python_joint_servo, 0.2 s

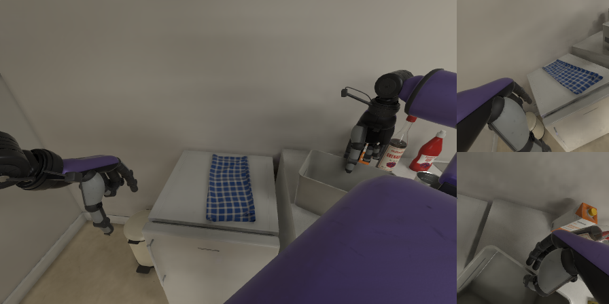R joints 93 115 -88 109 89 -92 64, 328 -858 194, -19 54 -82, 26 -77 -57, 28, tips 26 56 217, 41 110 219, 11 110 219, -18 70 115, -37 68 104. L joints 86 27 -84 108 -113 61 -133, 673 -63 206, -11 -13 -98, -74 67 0, 96, tips 26 2 218, 26 -165 220, 11 -76 130, -17 -71 115, -37 -68 104. Torso joints 519. Head -38 34. Camera 113 -55 724, 65 -51 -57, -61 -79 1
right.servo_j([1.623, 2.010, -1.536, 1.895, 1.550, -1.604, 1.124])
right.gripper.move(0.028)
right.move_thumb(0.026, 0.056, 0.217)
right.move_index(0.041, 0.110, 0.219)
right.move_middle(0.011, 0.110, 0.219)
right.move_ring(-0.018, 0.070, 0.115)
right.move_little(-0.037, 0.068, 0.104)
left.servo_j([1.505, 0.464, -1.469, 1.890, -1.964, 1.057, -2.324])
left.gripper.move(0.096)
left.move_thumb(0.026, 0.002, 0.218)
left.move_index(0.026, -0.165, 0.220)
left.move_middle(0.011, -0.076, 0.130)
left.move_ring(-0.017, -0.071, 0.115)
left.move_little(-0.037, -0.068, 0.104)
torso.move(0.519)
head.move(-0.661, 0.593)

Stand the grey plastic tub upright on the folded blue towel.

right.gripper.move(0.014)
right.move_thumb(0.027, 0.063, 0.215)
right.move_index(0.041, 0.106, 0.218)
right.move_middle(0.011, 0.107, 0.217)
right.move_ring(-0.017, 0.071, 0.112)
right.move_little(-0.037, 0.069, 0.101)
left.move_middle(0.010, -0.076, 0.131)
left.move_ring(-0.017, -0.071, 0.116)
head.move(-0.661, 0.590)
